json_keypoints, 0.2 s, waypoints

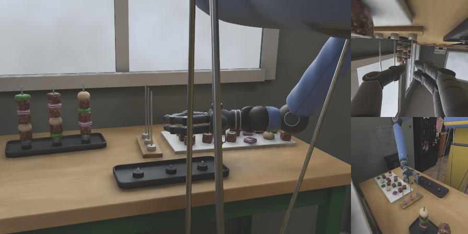R 760 -73 107, 42 90 -5, -91 42 0, 17, tips 0 -20 176, 15 20 178, -15 20 178. Camera -246 346 414, 89 -38 -26, -39 -92 2
{"arm": {"points": [709.4, -181.0, 113.5, 777.1, -80.4, 107.2, 743.4, -64.6, 107.2], "thumb": [0.0, -19.9, 175.7], "index": [15.2, 19.8, 177.6], "middle": [-15.2, 19.8, 177.6]}}

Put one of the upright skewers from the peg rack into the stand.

{"arm": {"points": [711.3, -178.9, 113.1, 777.9, -77.8, 106.7, 746.3, -63.0, 106.7], "thumb": [0.0, -20.9, 176.8], "index": [15.2, 19.8, 178.6], "middle": [-15.2, 19.8, 178.6]}}
